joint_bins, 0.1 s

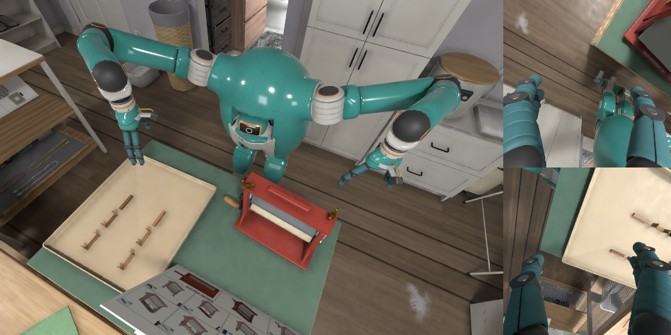R joints 117 89 -73 118 114 -97 32, 404 -268 200, -1 0 -100, 91 43 -1, 126, tips 0 -75 146, 12 74 147, -12 74 147. L joints 113 137 -74 136 -62 97 -38, 240 420 182, 0 0 -100, 42 -91 0, 126, tips 0 75 145, 12 -74 147, -12 -74 147. Torso joints 430. Base. Camera 749 222 782, -55 -19 -81, -39 92 5

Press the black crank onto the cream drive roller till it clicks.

128 129 128 128 128 128 127 255 128 128 128 128 128 128 128 128 128 128 128 128 128 128 128 128 255 128 128 128 128 128 128 128 128 128 128 128 128 128
